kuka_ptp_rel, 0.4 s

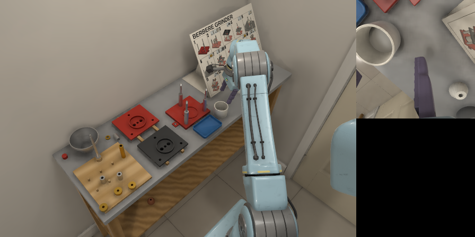R joints 41 58 -12 64 6 77 38, 542 -432 892, 13 23 -97, 86 -50 0, 70. Torso joints 523. Base. Camera 19 331 1705, 49 -46 -74, -69 -73 0

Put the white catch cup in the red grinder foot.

PTP_REL {A1 -1.59, A2 -2.57, A3 0.42, A4 8.31, A5 3.28, A6 -6.85, A7 0.90}
